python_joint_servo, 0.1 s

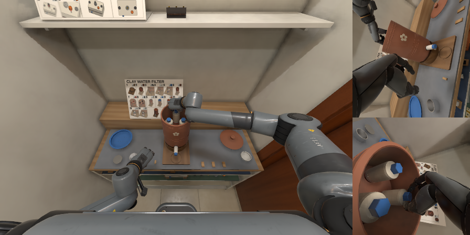R joints 59 43 -78 96 36 -34 4, 643 0 336, 49 -12 -86, 28 96 3, 16, tips 17 23 124, 26 69 125, 6 44 75, -13 41 67. L joints -17 55 -52 131 -34 -52 40, 365 165 253, 34 30 -89, -81 58 -12, 20, tips 17 -21 124, 26 -72 125, 6 -44 74, -13 -40 66. Torso joints 923. Base. Head 0 50. Camera 127 0 874, 64 0 -77, 0 -100 0
right.servo_j([1.035, 0.756, -1.365, 1.678, 0.620, -0.602, 0.064])
right.gripper.move(0.016)
right.move_thumb(0.017, 0.023, 0.124)
right.move_index(0.026, 0.069, 0.125)
right.move_middle(0.006, 0.044, 0.075)
right.move_ring(-0.013, 0.041, 0.067)
left.servo_j([-0.290, 0.956, -0.910, 2.283, -0.592, -0.908, 0.705])
left.gripper.move(0.020)
left.move_thumb(0.017, -0.021, 0.124)
left.move_index(0.026, -0.072, 0.125)
left.move_middle(0.006, -0.044, 0.074)
left.move_ring(-0.013, -0.040, 0.066)
torso.move(0.923)
base.move(0.000, 0.000, 0.000)
head.move(0.000, 0.873)

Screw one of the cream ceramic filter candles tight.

right.servo_j([1.133, 0.799, -1.459, 1.670, 0.852, -0.459, -0.149])
right.move_index(0.025, 0.069, 0.125)
right.move_middle(0.006, 0.044, 0.074)
left.servo_j([-0.290, 0.957, -0.909, 2.285, -0.590, -0.909, 0.705])
left.move_ring(-0.013, -0.041, 0.066)
head.move(0.003, 0.872)
